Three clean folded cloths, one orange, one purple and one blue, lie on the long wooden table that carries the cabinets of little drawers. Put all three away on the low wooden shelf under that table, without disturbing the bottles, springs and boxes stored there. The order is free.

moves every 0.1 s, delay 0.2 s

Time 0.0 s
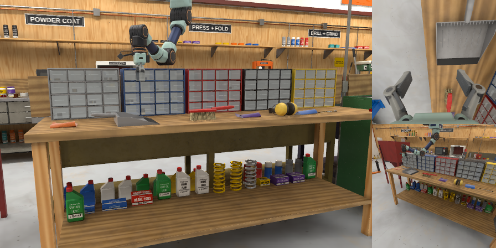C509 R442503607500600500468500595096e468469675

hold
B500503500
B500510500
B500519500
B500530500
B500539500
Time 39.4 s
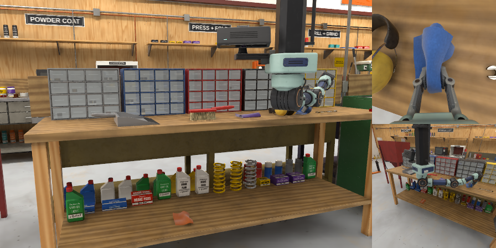C509 R691553714465587534585515551024e666527638

R499505499499500500490
R499505499500500499490
R499506499500500499490
R499506499500500500490
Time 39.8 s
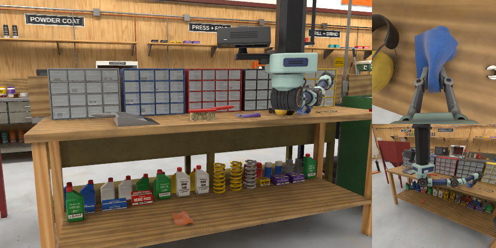C509 R691553715465587534585515551020e666527638

R499506499499500500490
R499507499499500500491
R499507499500500500491
R499507499500500499492
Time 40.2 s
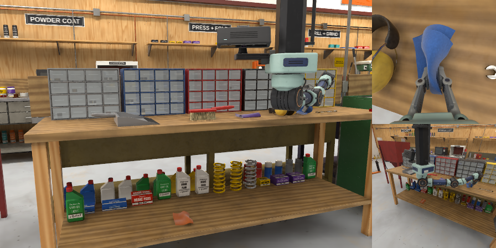C509 R691552715465587534585515551017e666526638

R499507499499500499493
R499507499499500500492
R499507499500500500492
hold
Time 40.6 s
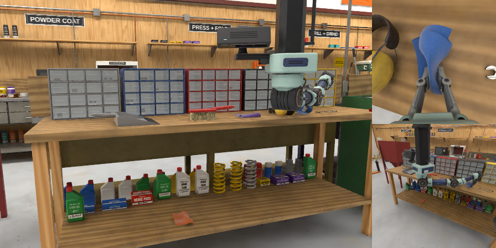C509 R691552715465587534585515551014e666526638

hold
hold
R502491499501500498500
R505474500504501496500
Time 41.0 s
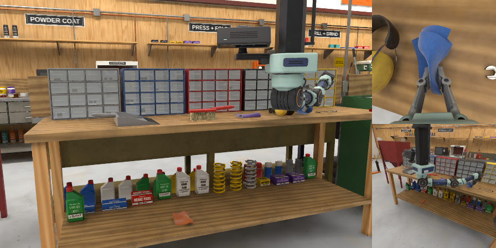C509 R691552715465587534585515551014e666527638

R510454501507502494494
R516443499507504493495
R529444492506510494495
R542456483505516495495
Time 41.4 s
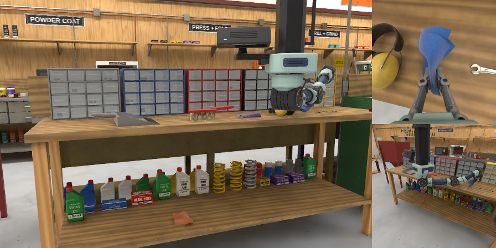C509 R695536714473587542587504549009e667519638

R552475475502521497500
R557490471500525498500
R559499468499526500500
R558502466499526500500
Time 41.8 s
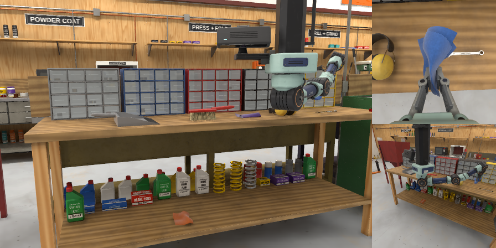C509 R715523705490586550597499522009e674513631

R556507464499525500500
R555513462499525500500
R551521462499522500500
R547531461499519500500
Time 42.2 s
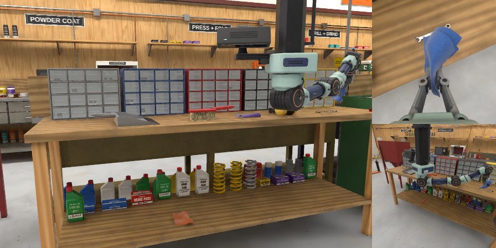C509 R739526690507587550599500486008e681513622

R537541463499514499500
R527551467498509500500
R515557474497504500500
R505562479497499501500
